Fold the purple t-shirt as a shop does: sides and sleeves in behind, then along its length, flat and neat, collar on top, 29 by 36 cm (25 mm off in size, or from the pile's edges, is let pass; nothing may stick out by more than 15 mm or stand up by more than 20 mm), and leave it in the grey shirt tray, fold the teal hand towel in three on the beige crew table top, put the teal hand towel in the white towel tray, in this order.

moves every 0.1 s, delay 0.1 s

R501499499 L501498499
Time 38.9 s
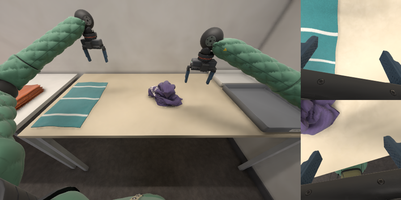C541 R568581377500600500599500486110e665570309 L414566422500600500599500486110e342563332

L503498498
R500500498500500500495e500495501 L506499497500500500495e504497504
R499501498e501491500 L511502496e503493504
R499501498e501491500 L517503495e504489505
R499503498e501493500 L523505494e505486507
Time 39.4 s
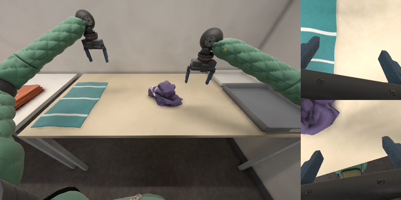C541 R568581376500600499599500486105e666567309 L416567421500600500599500486105e342561331

R498504498500500500495e500494501 L528506493500500500495e507483508
R497506498e500494501 L534508491e508480508
R496505498e499494502 L538510490e511484511
R496507498e499495502 L540511490e515493515
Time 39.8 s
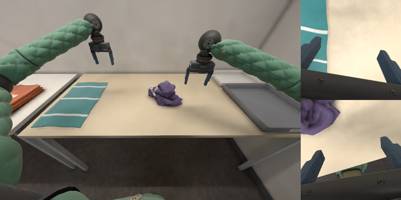C541 R567583376500600500599500486100e667564308 L427571419500600500599500486100e343554333

R495507498501500501495e498495503 L543512490500500500495e518503519
R495508498e497498503 L546513489e521506521
R496508497500500500500 L548513488e523506522
R496508497 L549513488
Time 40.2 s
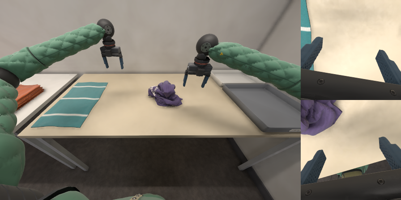C541 R565587376500600500599500486095e667561308 L444576415500600500599500486095e349552338

R495508497500500500495 L548513488500500499495
R495508498 L547513488
R495508498 L546513488
R495507497 L545513489e530505522
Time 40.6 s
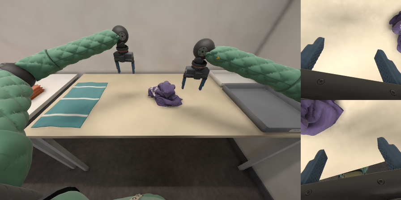C541 R563591375500600500599500486090e666563309 L463582411500600500599500486090e358555346

R495507497500500500495 L541512490501500500495
R496506498 L538510490
R497505498 L533509491500500500500
R497505498 L529507493
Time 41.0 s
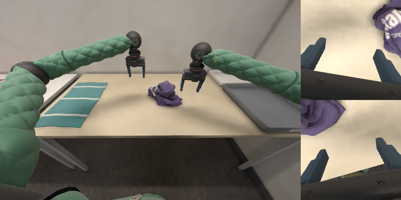C541 R561594375500600500599500486085e665564309 L481588406500600500599500486085e368556354

R497504498501500500495 L524506494500500500495
R497502499 L518504495
R498500499 L512502496
L506501497
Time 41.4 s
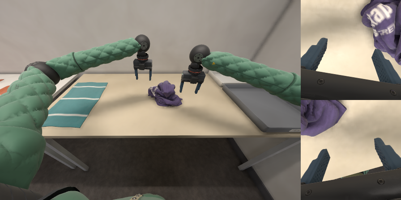C541 R559596374500600500599500486080e665565310 L491591404499600500599501486080e376558358

R499499499
hold
hold
L500498499
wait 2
R499497498 L499497498
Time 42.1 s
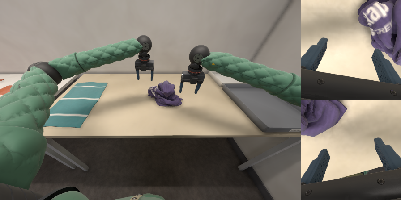C541 R559597374500600500599500486080e665565310 L493592404499600500599501486080e377558359

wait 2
L500498499
hold
R500499499500500500497 L500499499500500499497
R500500500 L501500501
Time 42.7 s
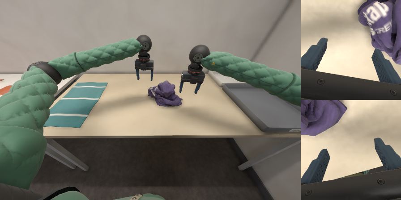C541 R559596374500600500599500486080e665565310 L493591404500600500599500486080e377558359

R500502502500500500490 L502503504500501500490
R500505504500500500496 L505506509500502500496
R500509506 L507510514500503500500e513503507
R500512508e496507504 L509513518500503500497e517505509
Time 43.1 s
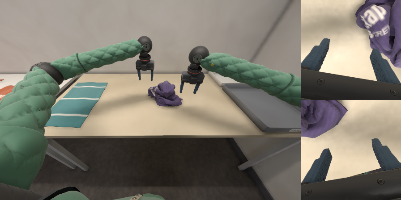C541 R559598376500600500599500486073e665566310 L494593407500600500599500485073e378559359

R500514509500500500493 L511515520501503500493
R500515510 L512517521501504500500
R500518511500500500490 L513520522500505500496
R500518511 L512520523500505500500
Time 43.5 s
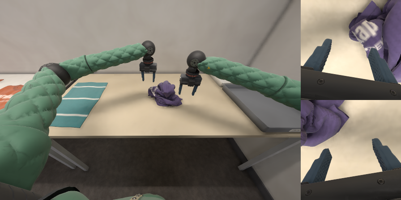C541 R560605380500600500599500486064e663568311 L499601415500600500598500479063e384561362

R499518510500500500496 L513521522501505500497
R500519509 L511522520501505500500
R499518507501500500497 L510520516501505500496
R499517505 L508519511501505500500e517508506
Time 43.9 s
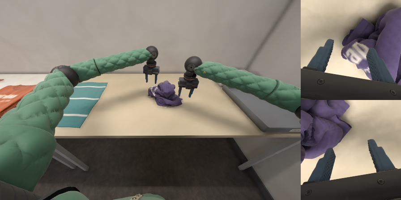C541 R560613384500600499599500486056e662572312 L504610424500600500596500472056e392565365

R499516504 L507518507501505500500
R499515502500500500500 L504517504
R498516501 L503519501500501499500
R497516500 L503520500
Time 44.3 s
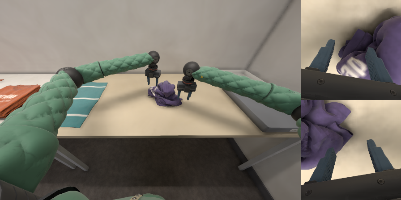C541 R559621386500600500599500486056e661576312 L507618427499600500595501467056e395568366

R497517500 L503520500
R497517500 L502520499
R498517500 L502519499
R498514500 L502517499
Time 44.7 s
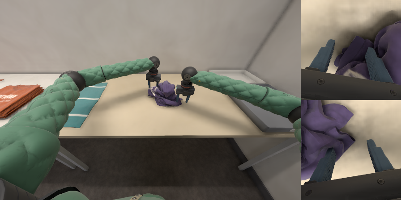C541 R559628386500600500599500486056e660579312 L508627427500600500594500467056e397573366

R498511500 L502514500
R498508499 L501510499
R498506499 L500506499
R499504499 L500503499
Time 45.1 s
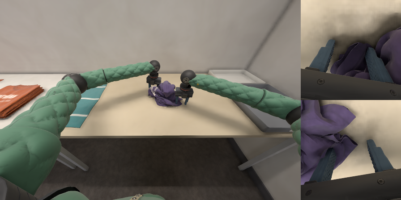C541 R558632387500600500599500486056e660582312 L509633428500600500594500467056e398576366

hold
hold
L499499500
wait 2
R499504499499500499491 L499499499500500501491
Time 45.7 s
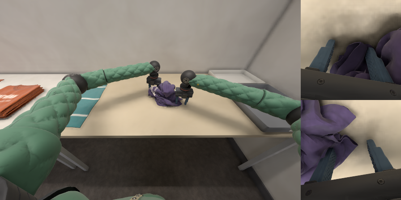C541 R558633387499600501599501486056e660582312 L509633428500600500594500467056e398577367

hold
hold
hold
R501503499500500499491 L499499499500500500490
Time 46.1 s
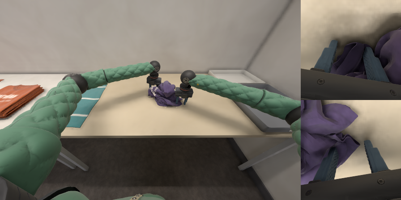C541 R558633387499600500599501486047e660582312 L509633428500600500594500467047e398577367

hold
R501504498499500498497
hold
R500503499499500499490 L500499500501500500490
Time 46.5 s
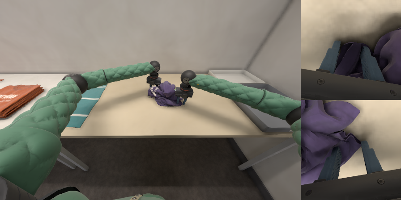C541 R558633387499600501599501486036e660582312 L509633428500600500594500467037e398577367

R501504499499500499490
hold
hold
R501504498500500499490 L499500499500500500490
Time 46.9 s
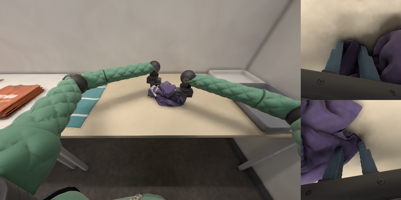C541 R558633387499600500599501487027e660582312 L509633428500600500594500467027e398577367

R501504498500500499490 L499499499500500500490e505499502
hold
hold
L500500499
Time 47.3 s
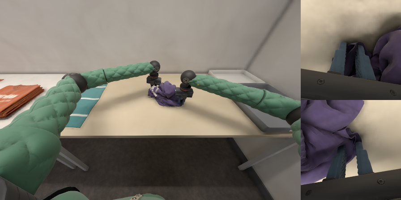C541 R558632387499600501599501487018e660582312 L509633428500600500594500467017e398575367

R500503499499501499491 L500499499500500500491
hold
hold
R501504498
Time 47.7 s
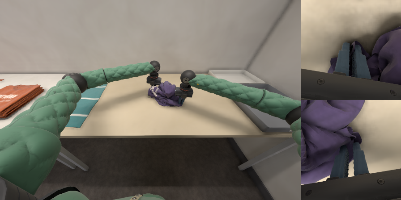C541 R558632387499600501599501486010e660582312 L509633428500600500594500467007e398575367

R501504498499500499495 L500499499500500500495
R501503499499500499495
R500503499
L499500500
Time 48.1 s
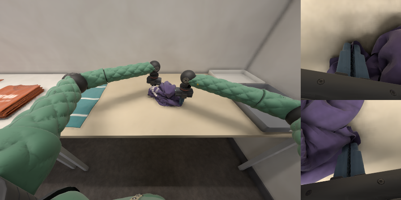C541 R558632387499600500599501486003e660582312 L509633428500600500594500467004e398575367

hold
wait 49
R501500499 L498496499
R502497499 L497493498
R504490500 L495486498500499500500
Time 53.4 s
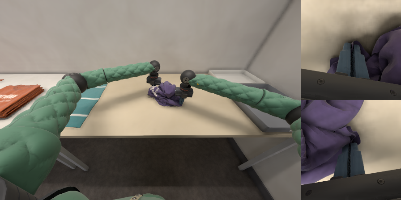C541 R558632387500600500599500486002e660582312 L509633428500600500594500467004e398575367

R505482500 L493480497500498500500
R506474500 L491474496500497500500
R507470500 L490470495500497500500
R508466500e501484502 L488466495500497500500
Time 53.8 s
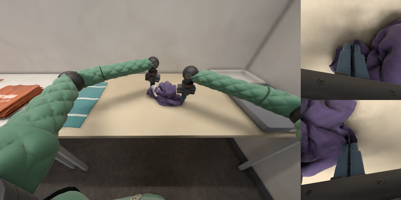C541 R560625387500600500599500486002e661579311 L506625426500600500595500470004e395573366

R510463501 L487463495500496500500
R510460502 L486461495500496500500e494484499
R510461501 L486460494500496500500e494482499
R511460501 L486459495500496500500
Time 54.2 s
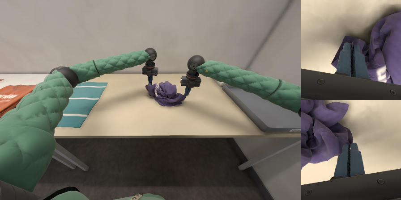C541 R565610388500600500599500486002e663571310 L501610425500600500597500475004e390566365

R511459501 L486459494500496500500
R510460501 L486460495500496500500
R510462501e499483502 L486463495499496500500
R509466501 L488466495499497500500
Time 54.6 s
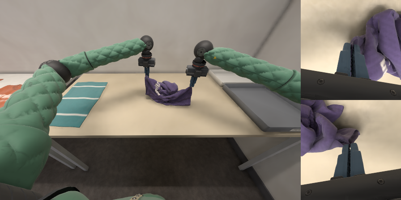C541 R569593389500600500599500486002e665564310 L495593423500600501598500481004e386558363

R508468501e500479502 L489468495500497500500
R507474500e500476500 L491474496500497500500e502498501
R505477501e499479501 L492478497e501493500
R504483500 L494483497500498500500
